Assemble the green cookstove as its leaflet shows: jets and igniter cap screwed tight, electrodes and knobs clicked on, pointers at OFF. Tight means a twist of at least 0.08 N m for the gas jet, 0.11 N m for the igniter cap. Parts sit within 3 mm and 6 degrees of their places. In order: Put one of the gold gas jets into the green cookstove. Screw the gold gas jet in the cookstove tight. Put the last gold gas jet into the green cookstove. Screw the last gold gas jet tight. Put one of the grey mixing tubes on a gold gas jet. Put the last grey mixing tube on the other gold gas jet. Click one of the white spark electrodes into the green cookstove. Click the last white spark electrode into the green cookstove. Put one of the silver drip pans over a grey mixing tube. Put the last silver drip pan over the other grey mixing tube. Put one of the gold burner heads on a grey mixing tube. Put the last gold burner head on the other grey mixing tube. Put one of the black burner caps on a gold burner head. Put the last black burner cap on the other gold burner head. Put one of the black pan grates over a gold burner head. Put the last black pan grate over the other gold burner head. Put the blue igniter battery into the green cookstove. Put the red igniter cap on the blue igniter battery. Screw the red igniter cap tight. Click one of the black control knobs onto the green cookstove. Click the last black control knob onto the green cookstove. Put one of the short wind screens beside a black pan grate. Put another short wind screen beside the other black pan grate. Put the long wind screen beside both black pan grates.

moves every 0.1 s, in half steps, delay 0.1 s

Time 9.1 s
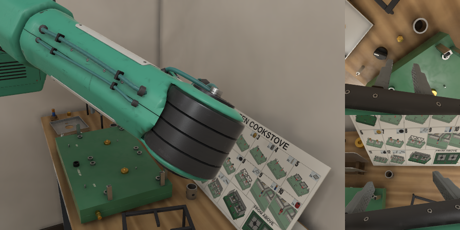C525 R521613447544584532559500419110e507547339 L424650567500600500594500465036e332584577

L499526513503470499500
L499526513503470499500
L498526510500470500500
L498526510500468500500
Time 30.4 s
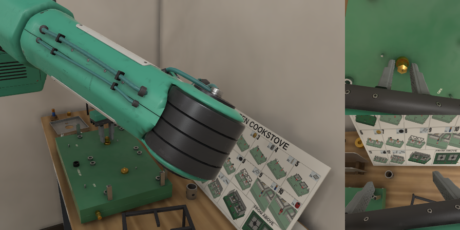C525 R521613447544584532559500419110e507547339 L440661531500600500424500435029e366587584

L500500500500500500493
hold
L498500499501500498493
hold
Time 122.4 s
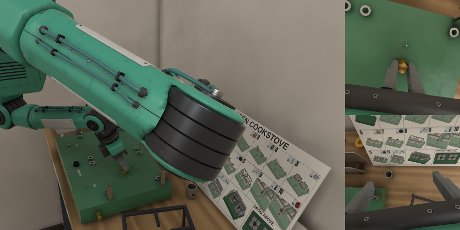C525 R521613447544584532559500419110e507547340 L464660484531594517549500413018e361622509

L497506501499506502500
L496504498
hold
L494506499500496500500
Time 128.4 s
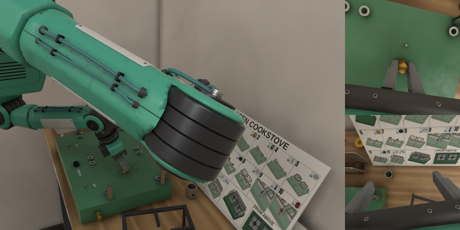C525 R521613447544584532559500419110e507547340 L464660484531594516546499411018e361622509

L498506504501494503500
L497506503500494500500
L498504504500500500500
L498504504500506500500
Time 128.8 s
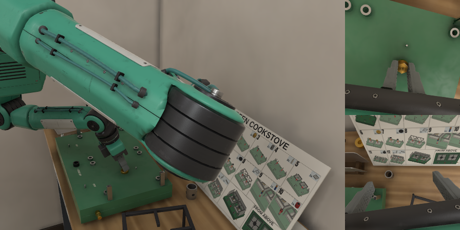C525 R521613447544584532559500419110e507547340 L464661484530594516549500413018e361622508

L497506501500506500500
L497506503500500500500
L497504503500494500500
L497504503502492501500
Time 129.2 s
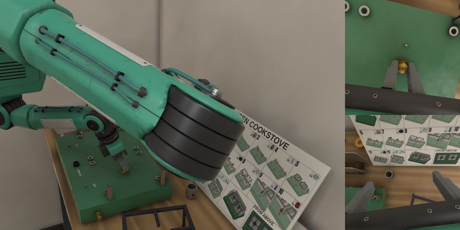C525 R521613447544584532559500419110e507547340 L464661484531594516547499412018e361622509

L495506502502498501500
L495506502500506500500
L496504505499508502500
L496504505499502502500
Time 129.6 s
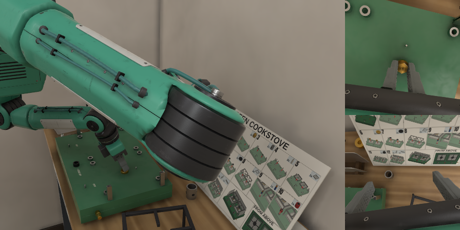C525 R521613447544584532559500419110e507547340 L464661484531594516547500412018e361622508

L496506505500494500500
L496506505500492500500
L498506506
L499506506501504503500
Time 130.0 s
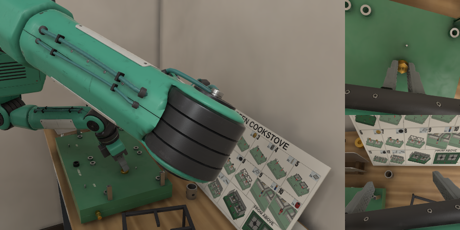C525 R521613447544584532559500419110e507547340 L464661484531594516549499413018e361622508

L498506504502508501500
L500504504500504500500
L500504504500496500500
L501506503500492500500
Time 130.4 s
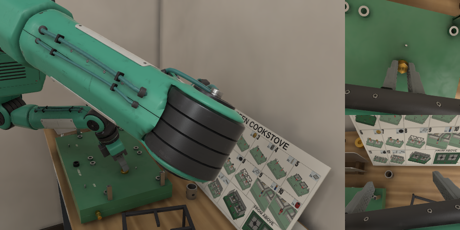C525 R521613447544584532559500419110e507547340 L464661484530594515546500411018e361622509

L499506502
L500504500500502500500
L500504500500506500500
L498504499500506500500
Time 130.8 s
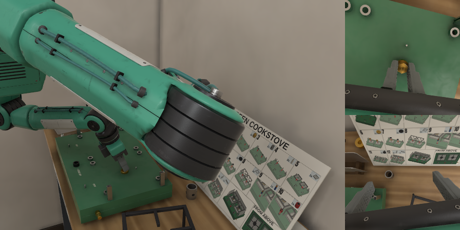C525 R521613447544584532559500419110e507547340 L464661484530594516548500412018e361622507

L496504500500500500500
L496504500500494500500
L496504500500494500500
L496504500500500500500
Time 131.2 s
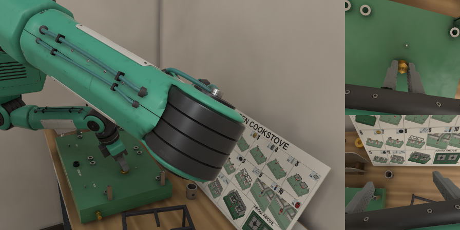C525 R521613447544584532559500419110e507547339 L464661484530594517549500413018e361622507

L495506502500504500500
L495506502500504500500
hold
hold
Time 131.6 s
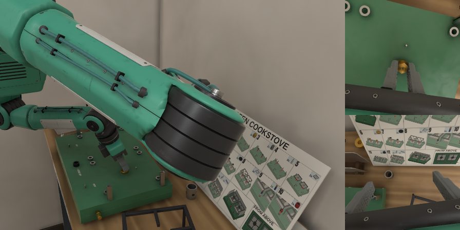C525 R521613447544584532559500419110e507547339 L464661484531594516547500412018e361622508

L497498501500500500500
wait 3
L497498501500500500515
L497498501500500500512
hold
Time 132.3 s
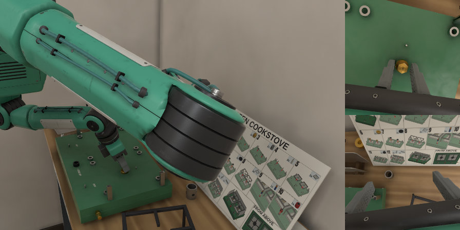C525 R521613447544584532559500419110e507547339 L464661484531594516547500412033e361622508

hold
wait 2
L496502500498500506500
L493506501493498510500
L496504500491498516500
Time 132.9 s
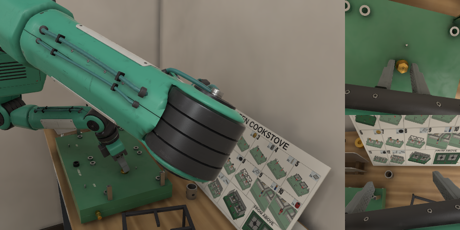C525 R521613447544584532559500419110e507547340 L464661484529594516547500412030e361622508

L496498498490500519500
L498498499489500521500
L496500500489500521500
L496498500489500521500
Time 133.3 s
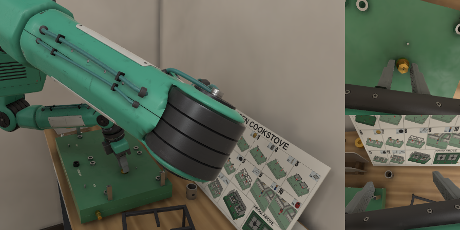C525 R521613447544584532559500419110e507547340 L463661484516598509548500412030e366622505

L494496499489500521500
L496498500491498516500
L499498502496498509500
hold
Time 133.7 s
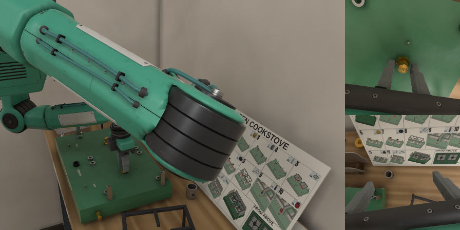C525 R521613447544584532559500419110e507547340 L463661484501600501548500412030e372622503

hold
hold
L496496498
L499494497500500500470
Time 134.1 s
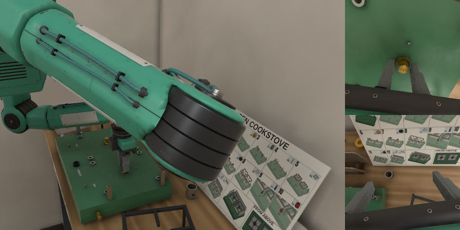C525 R521613447544584532559500419110e507547340 L463661484499600500548501412030e373622503

hold
hold
hold
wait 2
L497500501500516500500
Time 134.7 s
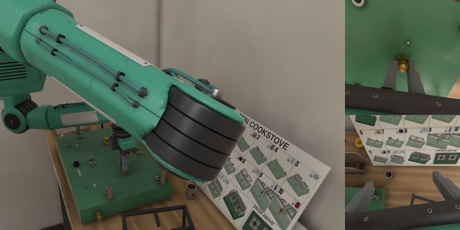C525 R521613447544584532559500419110e507547340 L463661484499600500548501412018e374622503

L497500501500544500500
L497502501500562500500
L498502499500568500500
L498502499500570500500
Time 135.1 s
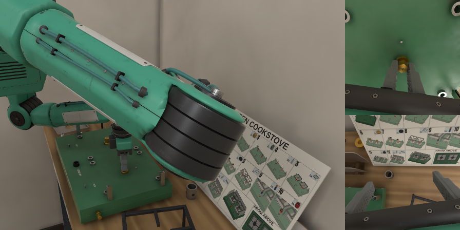C525 R521613447544584532559500419110e507547340 L463661484499600501516501401018e376622510

L498502499498570499500
L498502499500568500500
L498502499500568500500
L498502499498568499500
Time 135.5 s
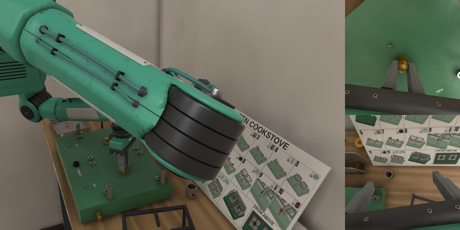C525 R521613447544584532559500419110e507547339 L463661484499600501464501407018e380621522

L499500497500570500500
L499500497500570500500
L497502497498568499500
L497502497498568499500
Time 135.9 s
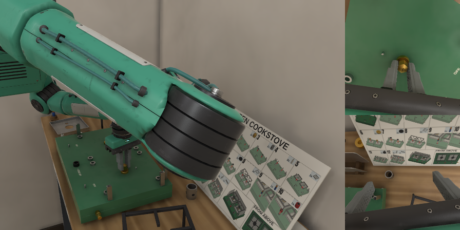C525 R521613447544584532559500419110e507547339 L463661484500600501422501437018e386618533

L497500497500570500500
L497500497500570500500
L497502497498570499500
L497502497498570499500
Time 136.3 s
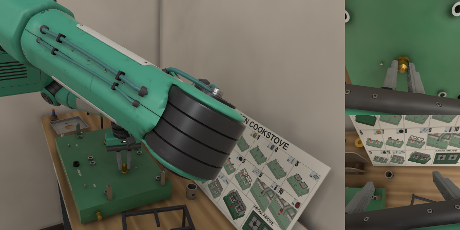C525 R521613447544584532559500419110e507547339 L463661484500600501401501485018e392613543

L495502496500568500500
L495502496500568500500
L495500496499568502500
L495502496499568502500
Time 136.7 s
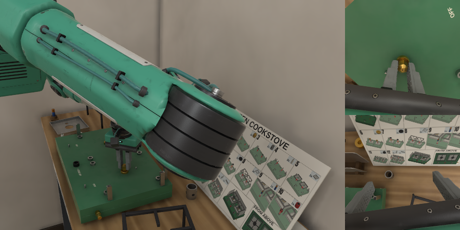C525 R521613447544584532559500419110e507547339 L464661484501600501407501536018e398608550

L495502496498570499500
L495502496498570499500
L493502497500568500500
L493502497500568500500
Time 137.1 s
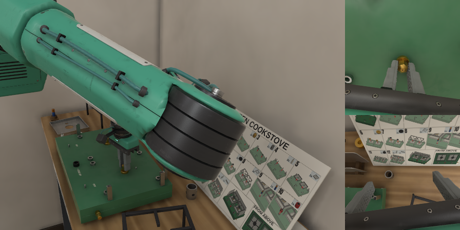C525 R521613447544584532559500419110e507547339 L464661484501600500437501578018e405602556

L493502497499570502500
L493502497499570502500
L493502497499570502500
L493502497499570502500
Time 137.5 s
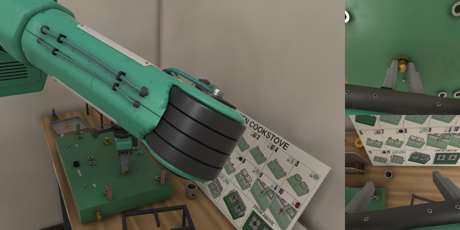C525 R521613447544584532559500419110e507547339 L464661484501600500484500599018e412596561

L492502499500568500500
L492502499500568500500
L492502499499568502500
L494502499499554502500
